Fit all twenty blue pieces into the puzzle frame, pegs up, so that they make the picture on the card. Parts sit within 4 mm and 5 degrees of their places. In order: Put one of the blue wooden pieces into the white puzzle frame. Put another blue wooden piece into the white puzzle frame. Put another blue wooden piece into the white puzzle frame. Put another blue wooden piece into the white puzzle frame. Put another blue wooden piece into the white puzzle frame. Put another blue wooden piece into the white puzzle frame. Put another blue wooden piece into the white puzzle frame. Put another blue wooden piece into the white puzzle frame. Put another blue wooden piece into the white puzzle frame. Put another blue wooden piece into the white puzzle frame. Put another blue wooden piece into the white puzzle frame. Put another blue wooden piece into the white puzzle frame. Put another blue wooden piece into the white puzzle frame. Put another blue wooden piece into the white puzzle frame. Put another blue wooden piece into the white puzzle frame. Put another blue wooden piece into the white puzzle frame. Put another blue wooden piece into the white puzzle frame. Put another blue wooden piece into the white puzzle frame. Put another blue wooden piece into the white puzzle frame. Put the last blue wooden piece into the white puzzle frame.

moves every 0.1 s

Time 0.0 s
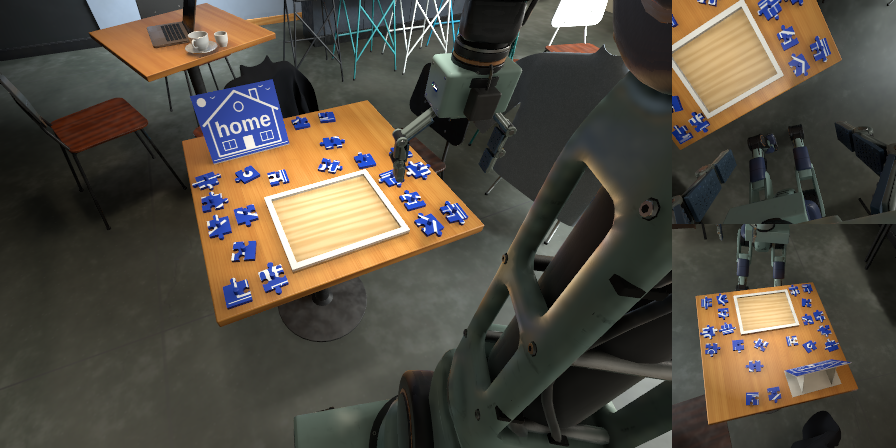C550 R542592353499600500599501513138e526501269

R500500500500500500460
R501503502500500500460
R502507504500500500460
R505516510500500500460
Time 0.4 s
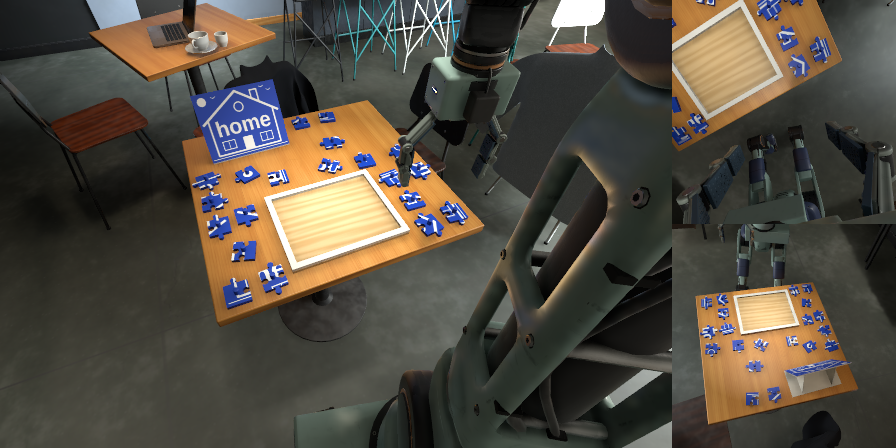C550 R543594354499600500599501513112e527501271

R507526518500500500460
R510536526500500500460
R513545532500500500460
R516550534501500500464
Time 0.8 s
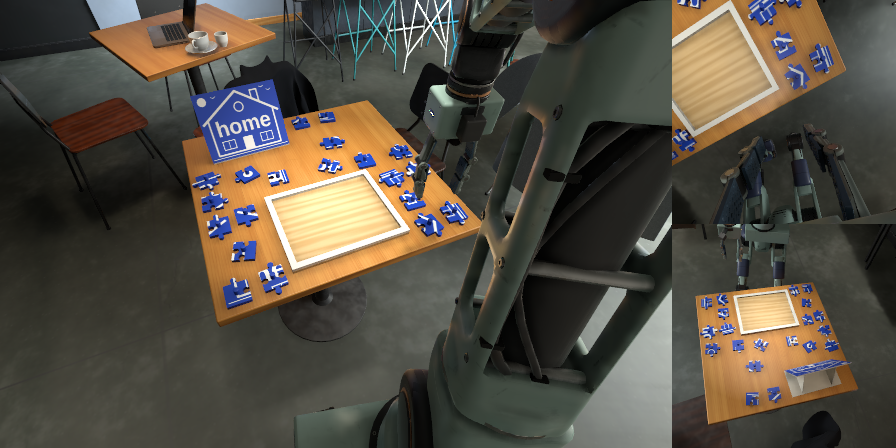C550 R548611366499600499599501513054e528504286

R517551534
R517550533
R516549533
R515545531
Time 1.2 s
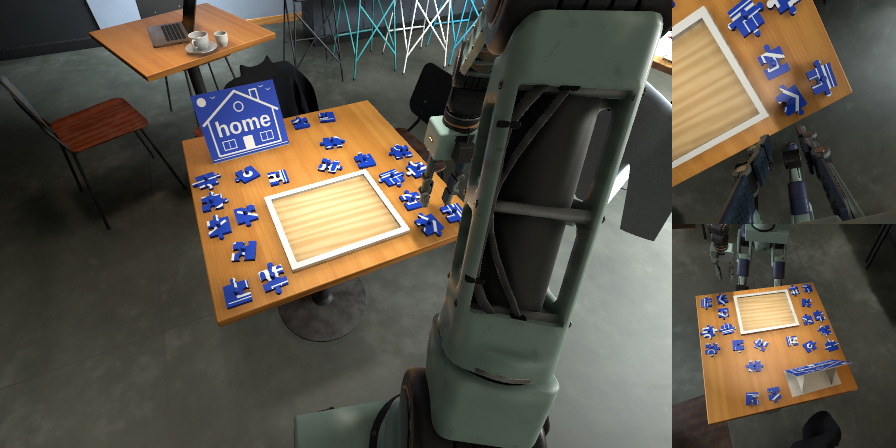C550 R555632380499600499599501513040e533514307

R514540528
R511530523
R508521516
R505511509
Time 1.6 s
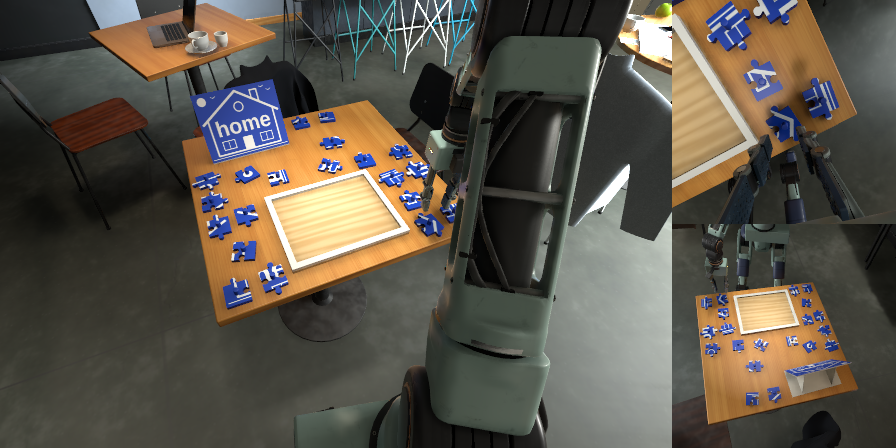C550 R560644388499600499599501513040e537524320

R502504503
hold
hold
R499503500500500500496
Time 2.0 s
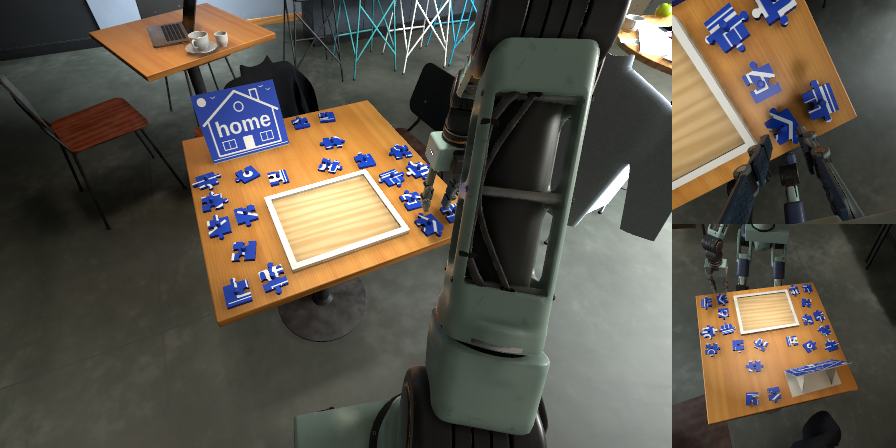C550 R560645389499600500599501513040e537524321

R499516500
R499530499500500500492
R500531499
R500524499500500500468
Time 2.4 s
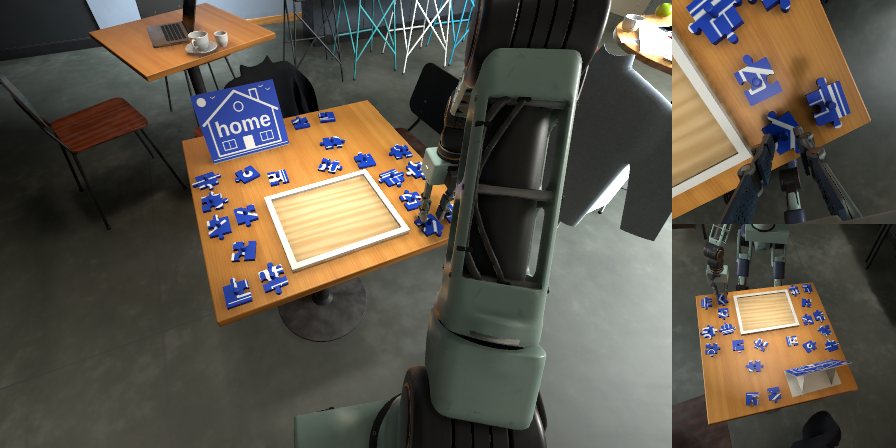C550 R560656388499600500599501513030e538529325

R500514499
R500507499
hold
hold
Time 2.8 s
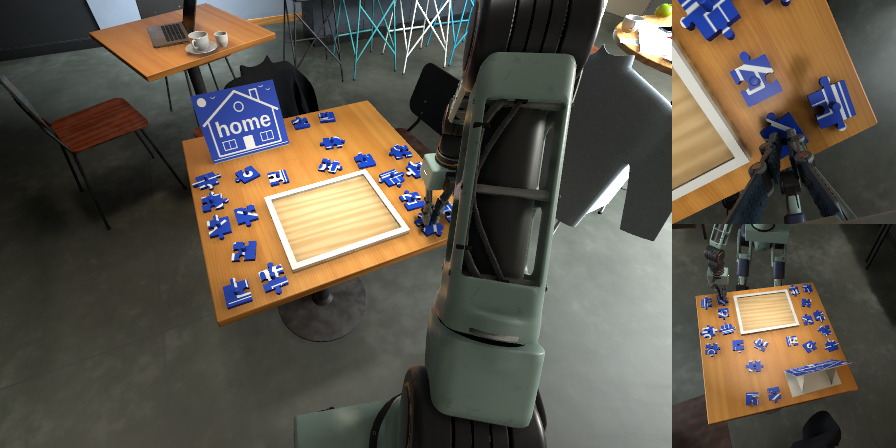C550 R560658388499600500599501513011e539530326

R501494499
R500486499
R496477501500497500500
R489473503500494500500
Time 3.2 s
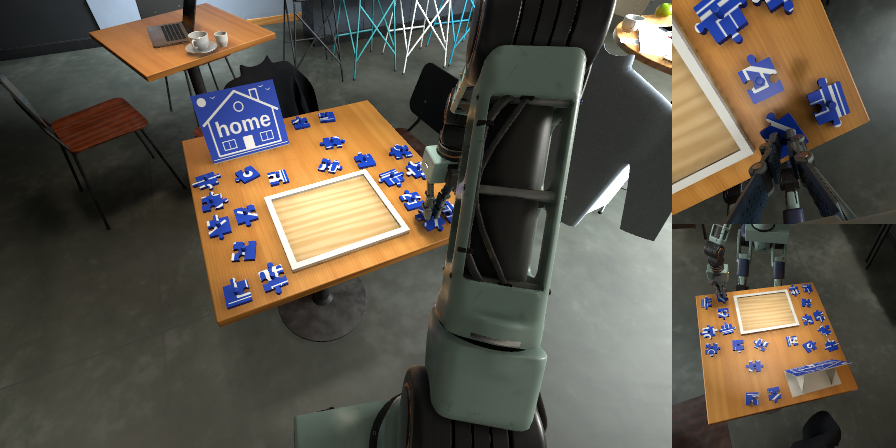C550 R559652388499600500599501516011e538528324

R477477507500487500500
R465483511500480500500
R454492517500474499500
R448497520500469500500
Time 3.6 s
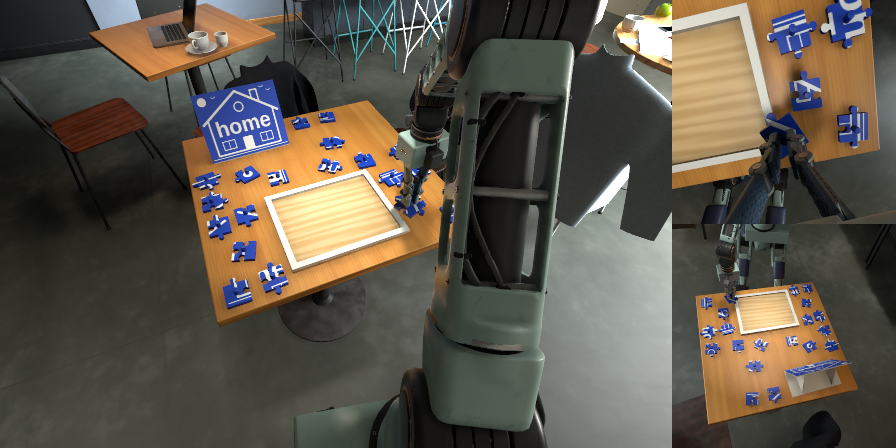C550 R542645394500600500589500546011e533525322

R446500521500467500500
R446500520500467500500
R445500520500467500500
R445501520500468501500
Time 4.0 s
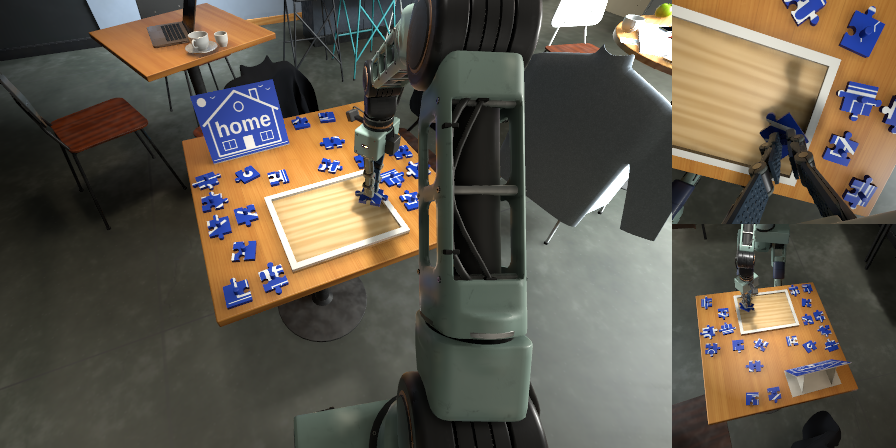C550 R519645404500600499555501583011e526530328

R444502520501467501500
R446502519501468501500
R451501517501471500500
R459501515500475500500
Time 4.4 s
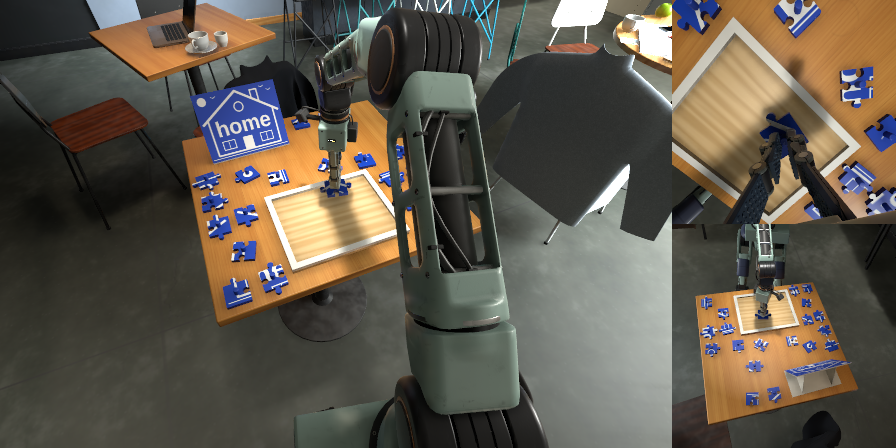C550 R497646412501600499512501599011e519539334

R470504511500482501500
R481508507501488501500
R491511503501494501500
R497512501
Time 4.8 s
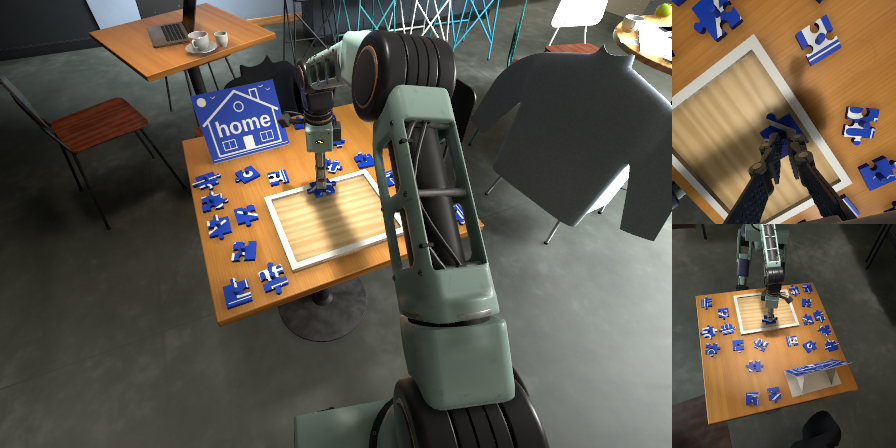C550 R490650415500600499497501600011e516545338

R500511501
R501508501
hold
hold
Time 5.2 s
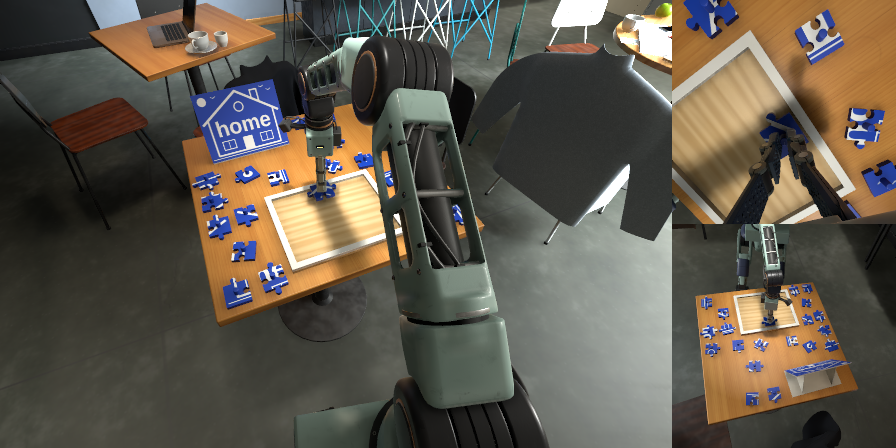C550 R490652415500600499497501600011e516547339

hold
R500500500
hold
R500501501
R500502502
R500505502
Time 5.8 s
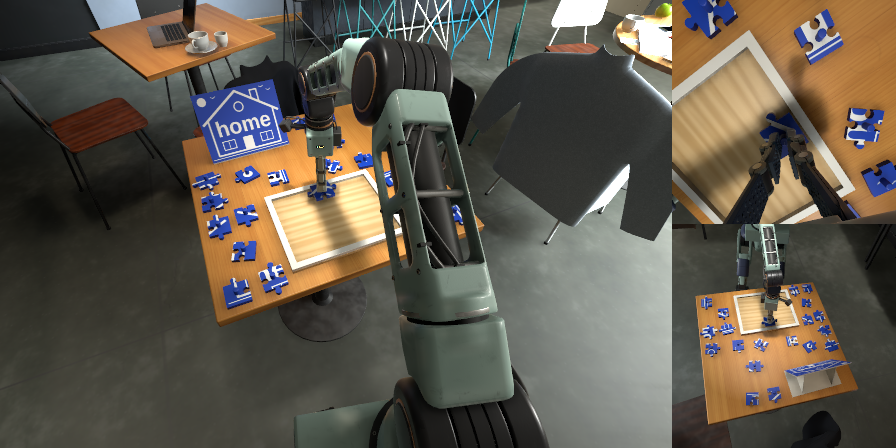C550 R490653416500600499497501600011e515548339

R500508502
R500508502
R500505501500500500520
R500504500
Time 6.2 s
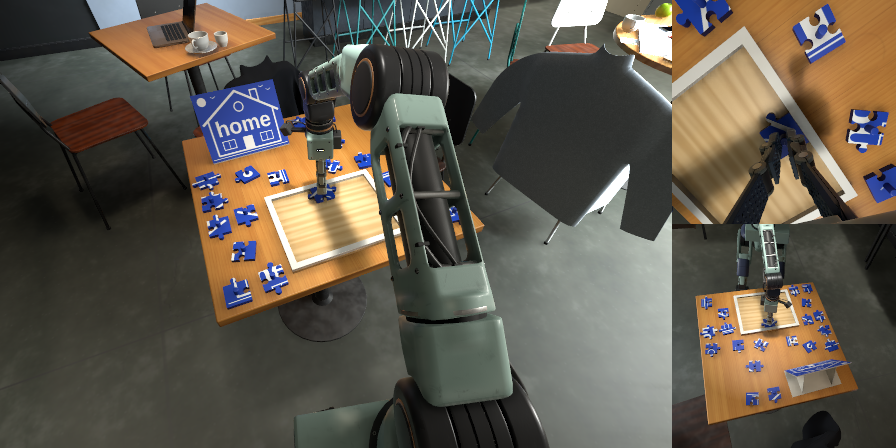C550 R490656417500600499497501600012e515550340

R500504500
R500503500
hold
hold
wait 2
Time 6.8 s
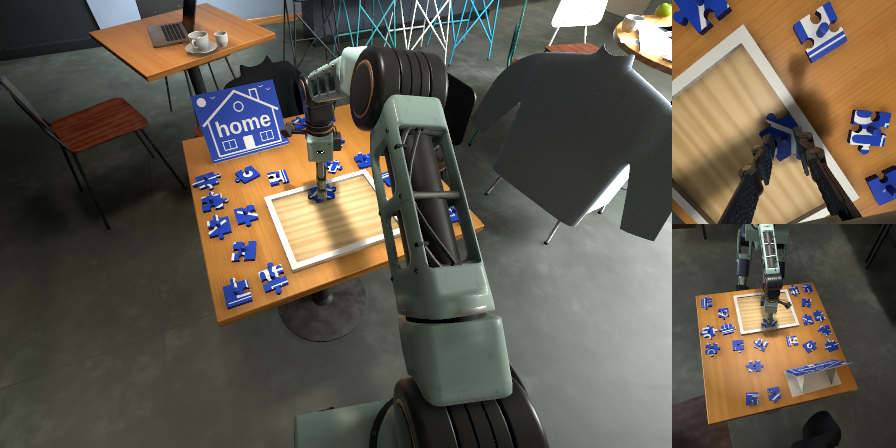C550 R490657416500600499497501600031e515550341

R500492501
R501483501500500500509
R505476500
R512475499500501500500
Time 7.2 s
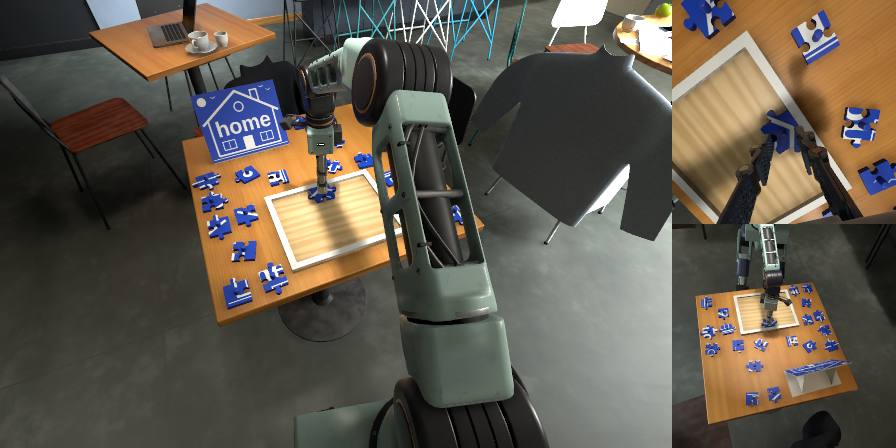C550 R491650417500600499497501600040e516547339

R523482498500502500500
R535490497500503500500
R547497496499503500500
R556499496499504500500
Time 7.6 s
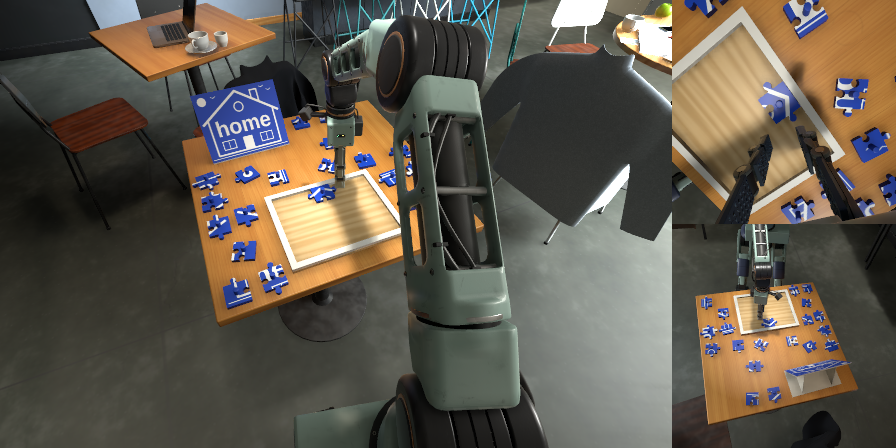C550 R505645415500600500501500600040e523541336

R560502496500504500500
R560502496500505499500
R559501495500505499500
R559502494500504500500
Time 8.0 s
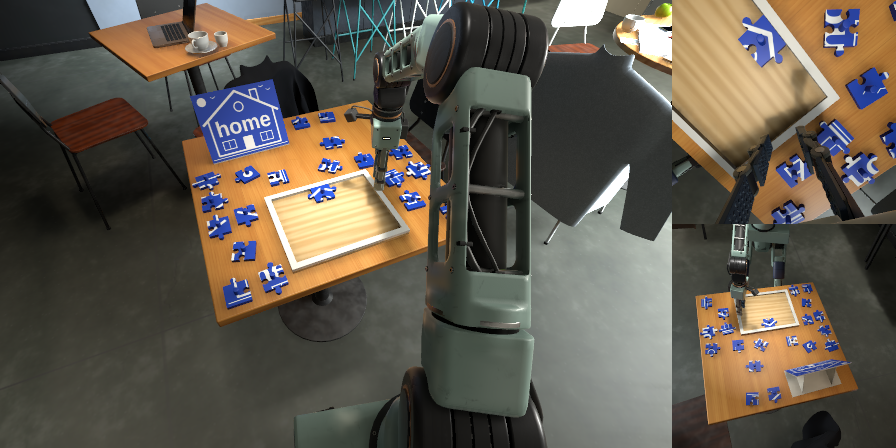C550 R531646413500600500508500600040e536538333

R552501494500504500500
R545501495
R532503497500502500500
R522506499500502500500
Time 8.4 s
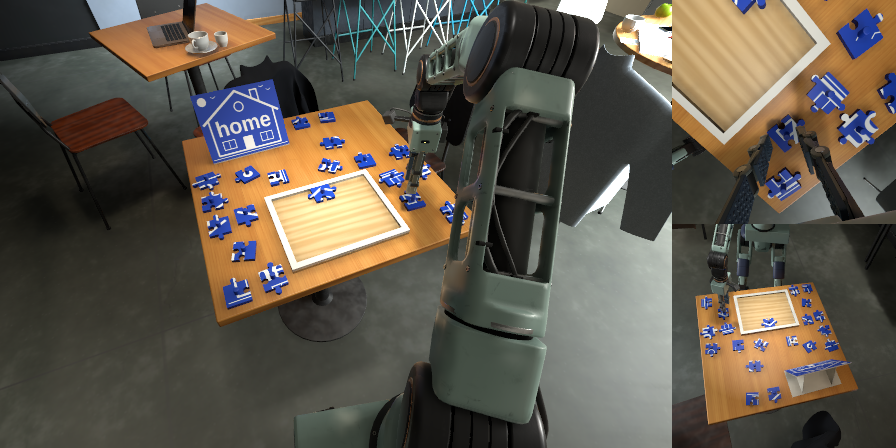C550 R550647410500600500512500599040e545538331

R510505500
hold
hold
R500512500499500499496
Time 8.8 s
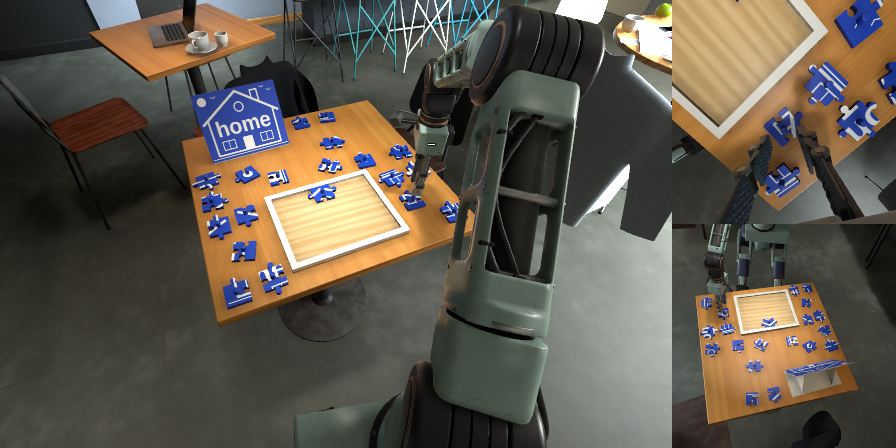C550 R553648410500600500513500599040e546539331

R500523500499500499492
R500526500
R500519500501500500468
R500511500
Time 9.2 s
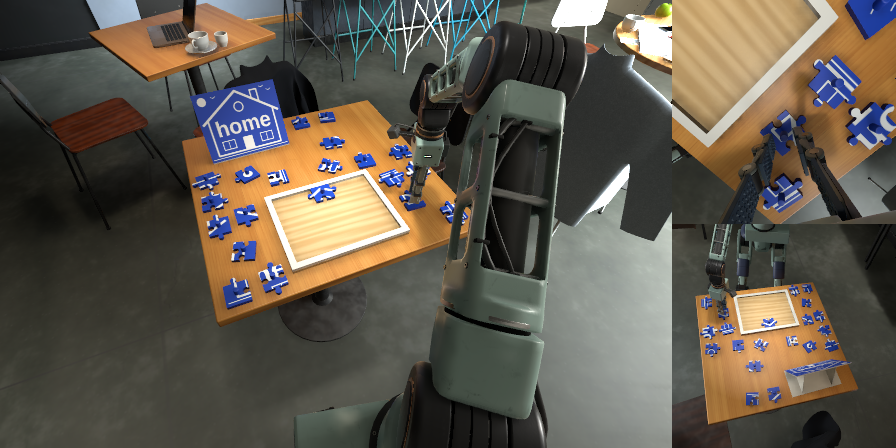C550 R553657410500600499513501599026e546543334

R500505500
R500502500
hold
hold
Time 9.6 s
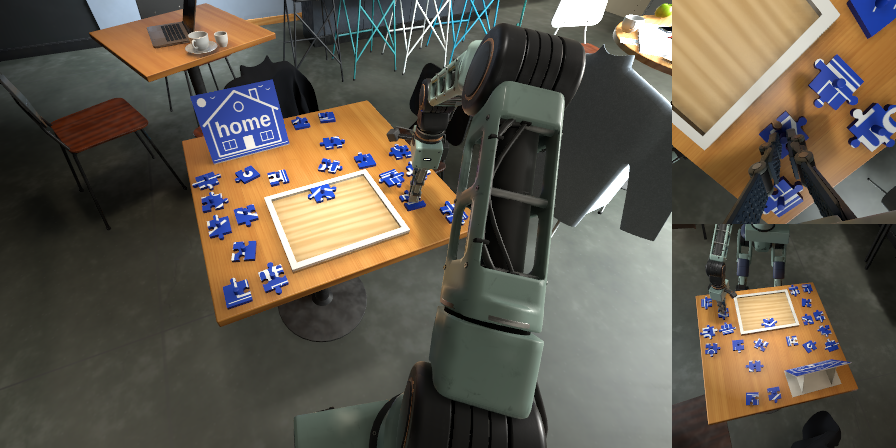C550 R553658410500600500513500599011e546543335

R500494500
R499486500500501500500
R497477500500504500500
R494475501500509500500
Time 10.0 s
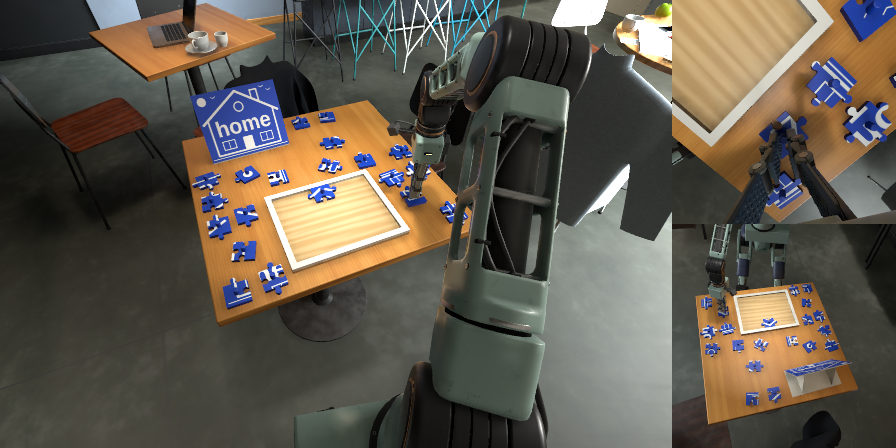C550 R553653410500600500516500599011e545541333

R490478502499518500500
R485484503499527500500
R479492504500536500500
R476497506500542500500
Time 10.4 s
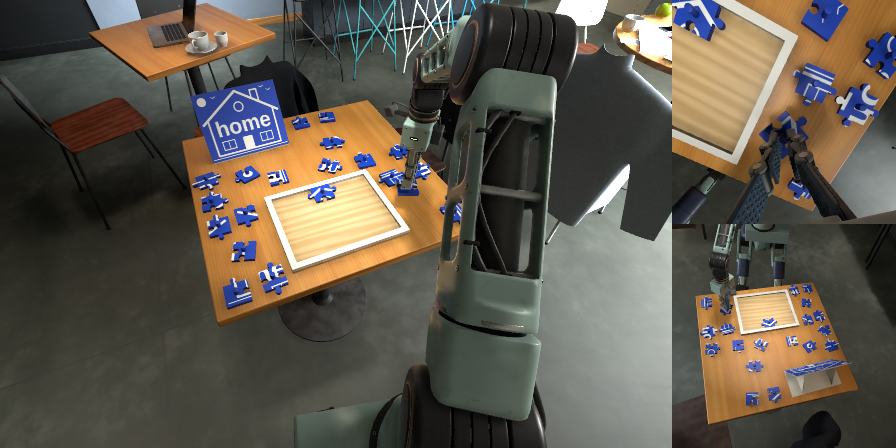C550 R546646411500600499553501585011e539538332

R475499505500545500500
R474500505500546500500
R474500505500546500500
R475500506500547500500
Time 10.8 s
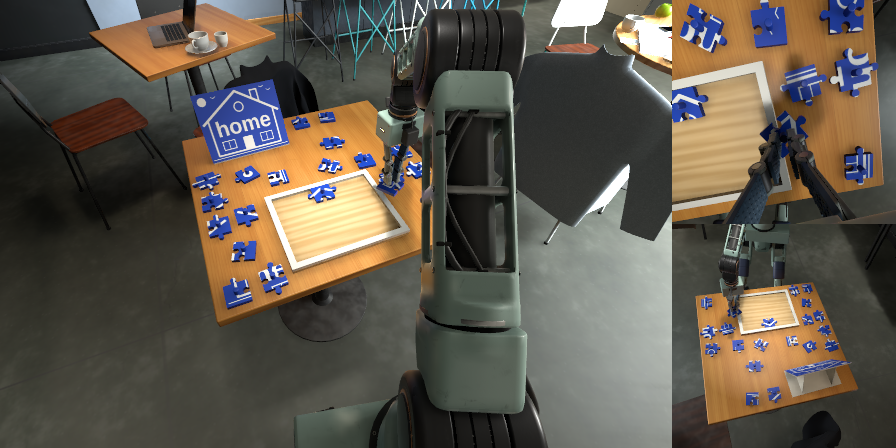C550 R535645414499600499594501533012e529539335

R475500506500546500500
R473500505500546500500
R474500505500546500500
R474500505500547500500
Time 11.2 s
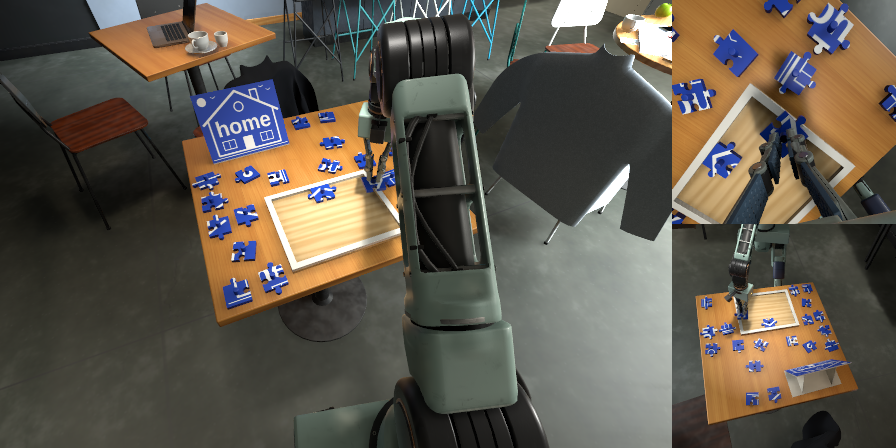C550 R524645416499600500594501465011e519541336

R474500506500547500500
R475500506500545500500
R475500507501546500500
R475501506501545500500
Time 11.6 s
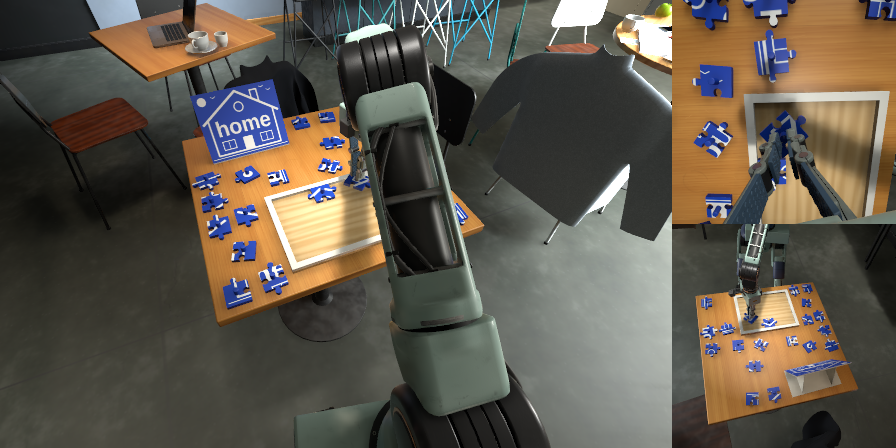C550 R512645419499600500550501413011e509545337

R477501505500542500500
R481502504500536500500
R487504503500525500500
R492506502500517500500
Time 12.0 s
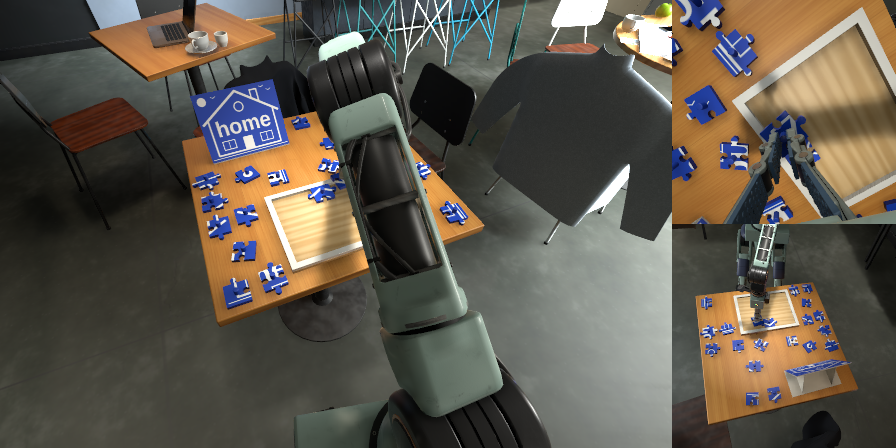C550 R504646421500600501500501400011e503549338

R495510501500509501500
R499512500
R501511500
R500508500
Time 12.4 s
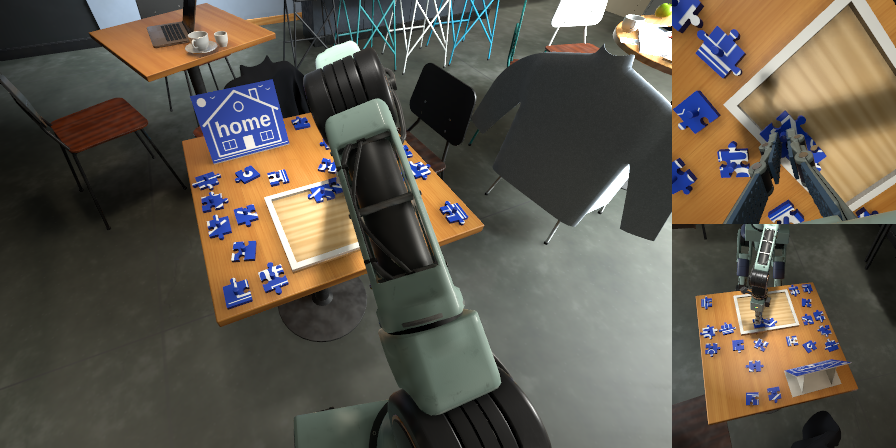C550 R503651422499600501492501400011e502552339

hold
R500501500
hold
hold
R500499500500502498500
